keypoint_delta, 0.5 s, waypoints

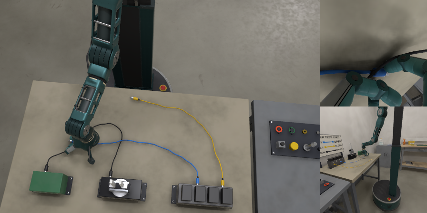R -296 1203 302, -51 86 9, -84 -52 16, 37, tips 0 30 106, 22 13 137, -22 13 137. Base. Camera 2020, 4 93 36, 100 -4 0

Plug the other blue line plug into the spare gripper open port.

R499500478502497522518502543t500500500i500500500m500500500 B500500500
